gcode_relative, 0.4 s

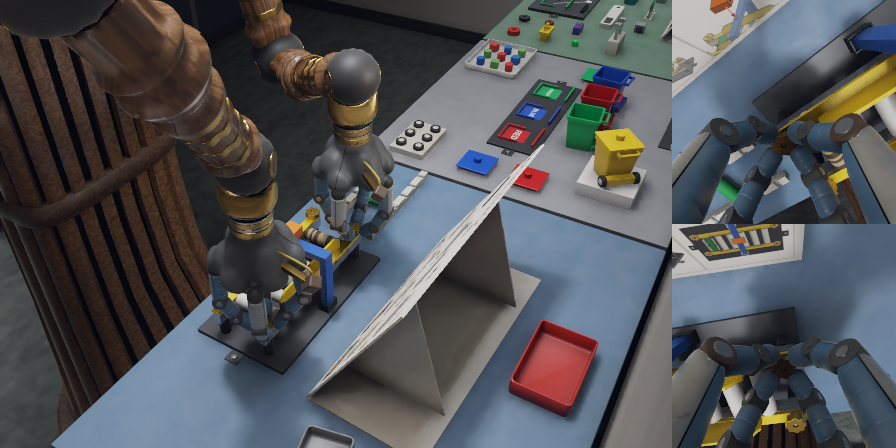R 437 -144 81, 0 0 -100, -81 -58 0, 19, tips 0 -20 178, 19 0 178, 0 19 178, -19 0 178. L 436 112 81, 0 0 -100, 14 -99 0, 18, tips 0 19 178, 19 -3 179, -3 -19 178, -19 4 178. Base. Camera 917 -655 827, -43 64 -63, 84 54 -3

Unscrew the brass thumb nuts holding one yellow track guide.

T1 G91 G1 X-0.3 Y0.3 Z1.2 A-0.1 B0.1 C-6.2 S24.2
T1 M100 (thumb) 0.0 -8.5 3.3
T1 M100 (index) 11.7 2.8 3.7
T1 M100 (middle) 1.4 10.2 3.1
T1 M100 (ring) -11.6 1.5 3.7
T2 G91 G1 X-0.6 Y0.1 Z1.9 A0.2 B-0.4 C-6.3 S24.2
T2 M100 (thumb) 0.0 8.7 2.2
T2 M100 (index) 11.9 2.3 4.1
T2 M100 (middle) -4.2 -12.5 3.7
T2 M100 (ring) -10.7 -0.8 3.5
